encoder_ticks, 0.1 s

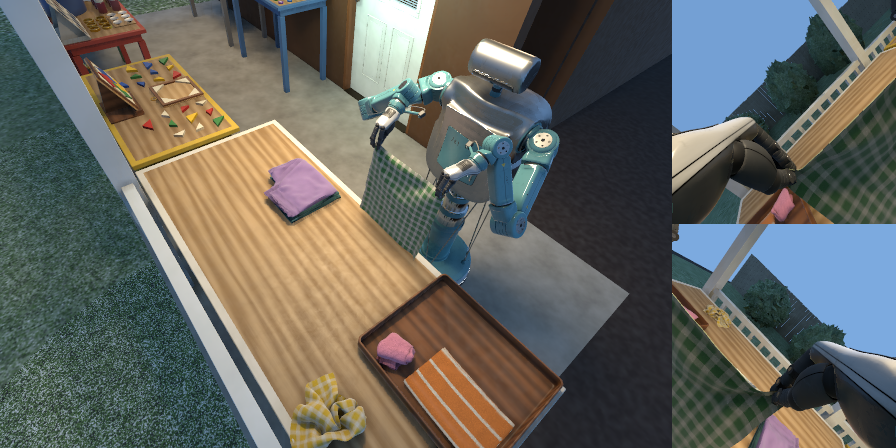R joints 68 35 -37 135 38 -107 51, 477 -150 1162, 34 5 -94, 93 15 34, 0, tips 14 42 125, 22 49 125, 4 52 126. L joints 58 22 -23 136 28 -115 36, 476 157 1164, 34 -6 -94, -93 14 -35, 0, tips 12 -38 124, 19 -49 125, 4 -49 125. Torso joints 329. Base. Camera 1256 581 1970, -41 -49 -77, -80 60 4
2817,2444,1627,3586,2476,836,2631,0,14,42,125,22,49,125,4,52,126,2711,2303,1781,3593,2362,737,2461,0,12,-38,124,19,-49,125,4,-49,125,329,0,0,2048

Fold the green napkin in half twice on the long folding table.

2817,2444,1627,3586,2476,836,2631,0,16,59,119,20,38,121,5,45,123,2710,2303,1781,3593,2362,737,2461,0,16,-54,119,20,-38,121,4,-45,123,329,0,0,2048
